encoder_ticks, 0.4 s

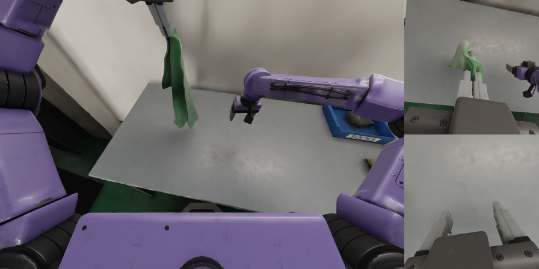R joints 120 43 59 108 -57 -82 82, 515 -172 983, 17 0 -98, 1 -100 0, 70. L joints 121 24 105 74 -32 -134 92, 533 89 1311, 35 -11 -93, -23 -97 3, 5. Torso joints 751. Base. Head 0 57. Camera 120 0 1453, 54 0 -84, 0 -100 0
3416,2540,2714,3278,1396,1112,2983,70,3424,2325,3245,2894,1687,518,3091,5,751,0,0,2048,2048,2700

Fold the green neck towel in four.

3416,2541,2714,3279,1396,1112,2983,70,3424,2326,3245,2895,1686,519,3091,7,751,0,0,2048,2048,2700
